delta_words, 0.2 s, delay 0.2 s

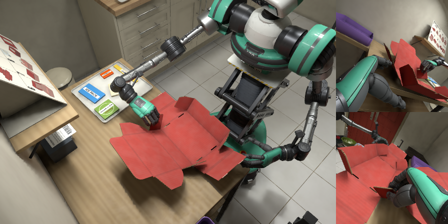R -78 890 631, 34 94 -7, 70 -30 -65, 0, tips 16 38 123, 21 51 124, 3 52 125, -12 55 121, -28 50 109. L 297 910 491, -83 20 52, 56 21 81, 96, tips 15 12 123, 21 -105 124, 4 -106 125, -13 -107 121, -28 -104 102. Base. Camera 1785, -2 80 60, 100 3 0

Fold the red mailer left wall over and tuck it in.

R right 21 up 1 away 3 tipnear 4 cw 6 tipleft 11t501519492i499487494m501494497r500500500l500500500 L left 17 up 10 away 22 tipnear 7 tipleft 2t500500500i500500500m500500500r500500500l500500500 B500500500
